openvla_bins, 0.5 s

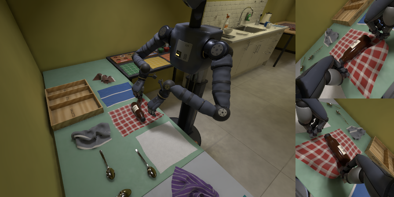R -55 -9 1097, 10 74 67, -66 55 -51, 0, tips 14 41 125, 22 50 125, 6 51 126, -13 47 122, -27 49 110. L 43 92 970, 11 74 66, 95 -28 16, 0, tips 14 -52 120, 22 -48 124, 4 -50 125, -12 -51 122, -28 -53 109. Base. Camera 732, 2 -79 -61

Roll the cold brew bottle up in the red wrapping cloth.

128 128 128 128 128 128 0 128 128 128 128 128 128 128 128 128 128 128 128 128 128 128 139 128 149 117 115 144 146 124 182 145 130 85 136 127 96 133 128 103 128 128 102 128 128 128 128
